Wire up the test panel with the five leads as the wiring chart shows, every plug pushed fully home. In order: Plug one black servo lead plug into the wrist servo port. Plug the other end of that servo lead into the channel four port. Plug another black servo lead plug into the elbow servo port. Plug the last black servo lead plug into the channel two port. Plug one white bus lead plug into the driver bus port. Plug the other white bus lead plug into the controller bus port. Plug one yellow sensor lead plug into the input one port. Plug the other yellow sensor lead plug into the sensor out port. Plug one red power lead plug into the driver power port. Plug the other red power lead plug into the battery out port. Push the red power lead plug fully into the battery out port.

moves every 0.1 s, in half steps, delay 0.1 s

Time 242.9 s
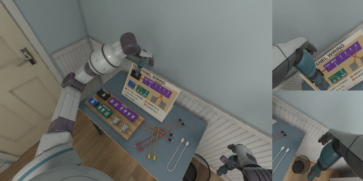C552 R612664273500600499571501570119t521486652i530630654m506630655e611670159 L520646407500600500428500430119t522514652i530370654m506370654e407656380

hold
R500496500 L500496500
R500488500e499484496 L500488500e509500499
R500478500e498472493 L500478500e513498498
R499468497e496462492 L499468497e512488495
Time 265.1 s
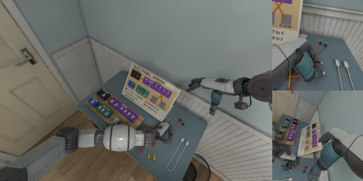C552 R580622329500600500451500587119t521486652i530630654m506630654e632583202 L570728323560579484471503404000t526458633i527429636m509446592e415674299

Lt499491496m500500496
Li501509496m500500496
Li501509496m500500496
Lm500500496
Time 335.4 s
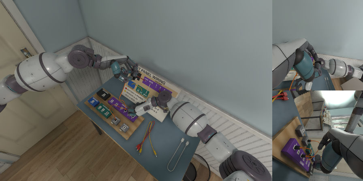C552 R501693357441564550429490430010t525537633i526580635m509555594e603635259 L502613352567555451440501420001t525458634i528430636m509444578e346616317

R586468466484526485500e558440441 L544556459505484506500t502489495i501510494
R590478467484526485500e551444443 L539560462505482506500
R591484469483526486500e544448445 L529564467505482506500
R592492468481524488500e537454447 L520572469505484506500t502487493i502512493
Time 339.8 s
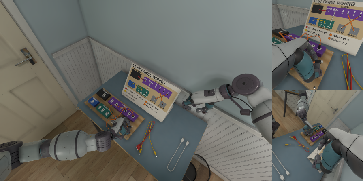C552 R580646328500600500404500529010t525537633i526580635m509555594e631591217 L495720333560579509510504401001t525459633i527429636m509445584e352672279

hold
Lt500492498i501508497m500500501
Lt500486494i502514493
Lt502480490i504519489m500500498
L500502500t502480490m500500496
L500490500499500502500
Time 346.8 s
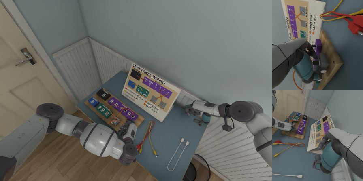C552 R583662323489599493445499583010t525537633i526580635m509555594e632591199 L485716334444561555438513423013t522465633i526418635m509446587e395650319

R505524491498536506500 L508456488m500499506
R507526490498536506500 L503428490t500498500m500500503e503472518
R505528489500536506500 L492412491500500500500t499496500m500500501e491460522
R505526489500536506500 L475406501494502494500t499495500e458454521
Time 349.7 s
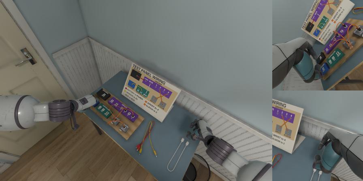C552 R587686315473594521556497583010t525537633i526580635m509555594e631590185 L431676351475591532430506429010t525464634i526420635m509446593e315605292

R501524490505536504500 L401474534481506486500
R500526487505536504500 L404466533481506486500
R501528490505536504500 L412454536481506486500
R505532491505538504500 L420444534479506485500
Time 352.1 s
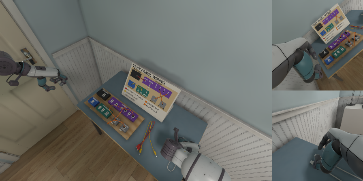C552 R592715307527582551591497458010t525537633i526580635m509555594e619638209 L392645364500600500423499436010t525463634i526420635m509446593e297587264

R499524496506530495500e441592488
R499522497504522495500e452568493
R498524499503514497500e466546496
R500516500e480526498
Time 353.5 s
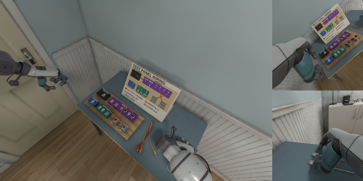C552 R593722306542579545577496437010t525537633i526580635m509555594e605661205 L392645365499600500423499436010t525463634i526420635m509446593e297588264

R508508502
R513514504500502500500e490512491
R513518504e485520489
R508520500e485520489
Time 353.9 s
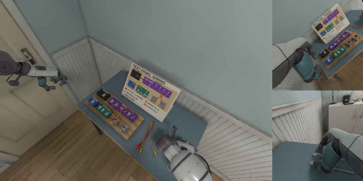C552 R595724306542579545577496436010t525537633i526580635m509555594e604662205 L392645365500600500423500436010t525463634i526420635m509446593e297588264

R504520499e485518489
R502518501e484516491
Re489510495
Rt499499501
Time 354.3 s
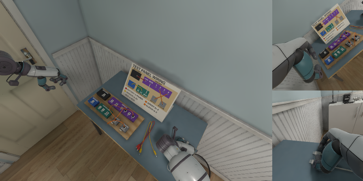C552 R596728307542579545577496436009t526538632i526580635m509555594e601666203 L392645365500600500423500436010t525463634i526420635m509446593e297587264

hold
Rt497498501
Rt498499501i500499500
Rt498503501i500496501
R500506500
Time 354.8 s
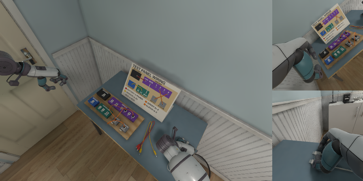C552 R596728306542579545577496436009t526538632i526580635m509555594e600666202 L392645365500600500423500436010t525463634i526420635m509446593e297587264

Ri500495500
R502506501t498503501i501495500
Rt498502500i501495500
Rt498502500i501495500
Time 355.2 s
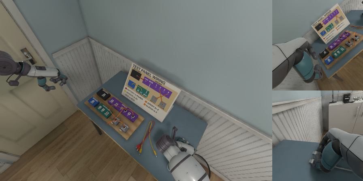C552 R596728307542579546577496436003t526541633i527575635m509555594e600666202 L392645365500600500423500436010t525463634i526420635m509446593e297588264

Rt498503500i500495500
Rt498502499i500497498m500500498
Rt499505497i501494496m500499496
Rt499508496i502491494
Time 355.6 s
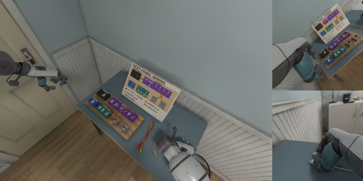C552 R596728307542579546577496436002t526541634i527572637m509555593e600666202 L392645365500600500423500436010t525463634i526420635m509446593e297587264

Rm500500496
Rt499509496i502490495m500500496
Rm500500496
Rm500500496
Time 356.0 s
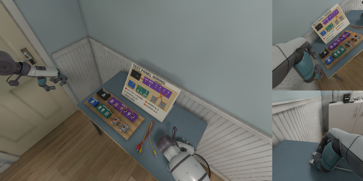C552 R596728307542579545577496436002t526541633i527572636m509554588e600666202 L392645365500600500423500436010t525463634i526420635m509446593e297588264

R500498500t500512496i502489494m500500496 Lt500503500i500497500
R497460501t500518492i503483490m500500496e491512487 Lt499505500i499495500
R497416503500498500500t501518492m500500496e480522475
R495396503501494498500t502515493i502485492m500500496e472528468
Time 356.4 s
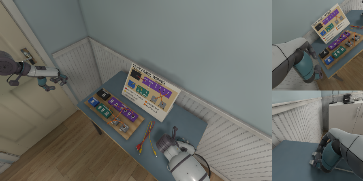C552 R596724307542579545577496436001t525542634i528572636m509554583e600667201 L392645365499600500423499436014t524466634i526418635m509446593e297588264

R495392503501492496500t503516491i499484490m500501497e449548463 Lt500501500i500499500
R495396503503486497500t502514494i500488494e443552461
R497396501505480497500t502514493m500501499e457536464
R499416502506482495500t500498503i495503504m500499514e476518476
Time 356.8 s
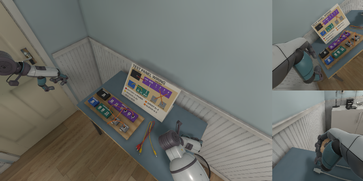C552 R594701308538579549581497442000t524550630i533562631m509555579e590676194 L392645365500600500423500436017t524468634i525415635m509446593e297588264

R499458502t501501503i498502503
Rt502502500i500499500m500500511
Rt503511495i502490495m500501500
R500500500500500500500t502511494i502489494m500500496
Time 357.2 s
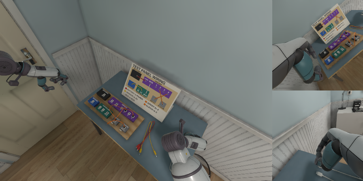C552 R594690308535577553586497449000t523549634i528565635m509554592e588678191 L392645364500600500423500436017t524468634i525415635m509446593e297588264

Rt502506497i501494497
Rt501502499i500500499m500500496
Rt501500499i500501500m500500496
Ri500501500m500500496
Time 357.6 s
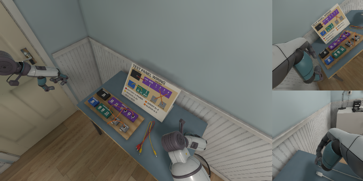C552 R594690308535577553586497449000t523549633i528564635m509554588e588678191 L392645365500600500423500436017t524468634i525415635m509446593e297588264

Rm500500497
Rm500500499
Rm500500501
hold
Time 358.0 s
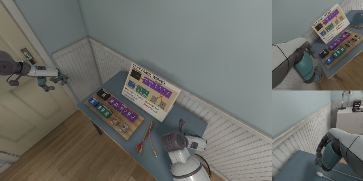C552 R594690308535577553586497449000t523548632i528565635m509554583e588678191 L392645365499600500423500436017t524468634i525415635m509446593e297588264

R497508501t501500500e489508501
R490524505500502500500t500496500i499506500m500500503e465528500
R481544507500506500500t500489501i498513501m500500507e430550502
R474562511498508499500t501487501i498515501m500500507e394570503
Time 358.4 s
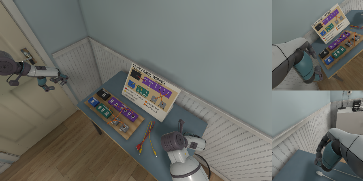C552 R593692309535577553585497448000t524547633i528566635m509554585e584681191 L392645365499600500423499436017t524468634i525415635m509446593e297588264

R469576513498510499500m500500505e367576505
R467584511498512499500i499505500e353572507
R472580510498514499500t500499500e357558510
R477572506498512499500i500500499e376542510
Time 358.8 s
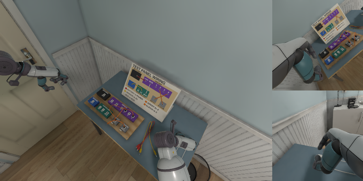C552 R587708311538578549581496442012t524535634i526581636m509554592e558696192 L392645365499600500423500436017t524468634i525415635m509446593e297588264

R486556506500508500500t500501500e421522505
R493544502i500499500
R498528499501502498500
R499514497
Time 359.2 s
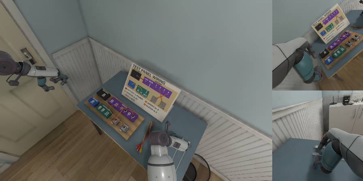C552 R584721312541579546578496437012t524536634i526581635m509554593e540702194 L392645365500600500423500436017t524468634i525415635m509446593e297588264

R500502500
hold
hold
R510506501
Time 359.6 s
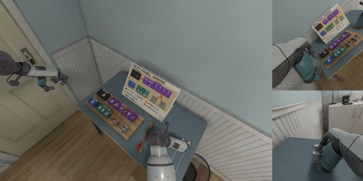C552 R584722312542579546577496437011t524536634i526581635m509554593e539702193 L392645365499600500423500436017t524468634i525415635m509446593e297588264

R520512504500502500500
R522518503
R518520501500502500500
R510522501
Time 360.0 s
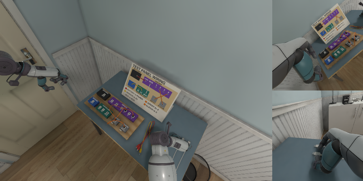C552 R588725313542579545577496436011t524536634i526581635m509554593e540702194 L392645365499600500423500436017t524468634i525415635m509446593e297588264

R504520501
hold
hold
R500500500
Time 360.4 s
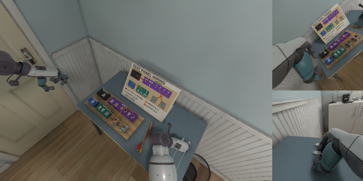C552 R589729313542579545576496436011t524536634i526581635m509554593e539702194 L392645365499600500423499436017t524468634i525415635m509446593e297588264

hold
R500502500
R500504500
R500508500t500501500i500498500e506500500
Rt500504500i501495500
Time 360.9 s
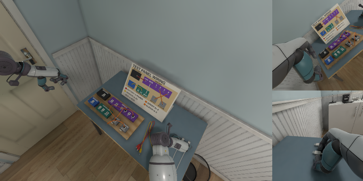C552 R589729313542579545576495436011t524536634i526580635m509554593e539702194 L392645365500600500423500436017t524468634i525415635m509446593e297588264

hold
Ri500495500
Rt499502500i500495500
Rt499503499i500495500
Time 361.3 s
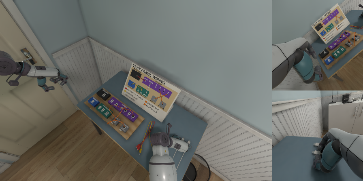C552 R589729312543579545576495435005t525539634i527575635m509554593e540702194 L392645364500600500423500436017t524468634i525415635m509446593e297588264

Ri500495500
Rt499499500i500499500
Rt500503499i501497499m500500499
Rt500507498i501493497m500500496
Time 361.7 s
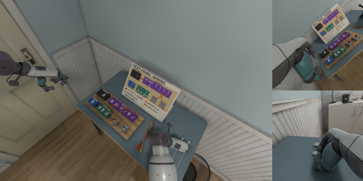C552 R589729313543579545576495435003t525540633i527572636m509554593e540702194 L392645365500600500423500436017t524468634i525415635m509446593e297588264

Rt501510496i502491495
Rm500500496
Rm500500496
Ri501491496m500500496
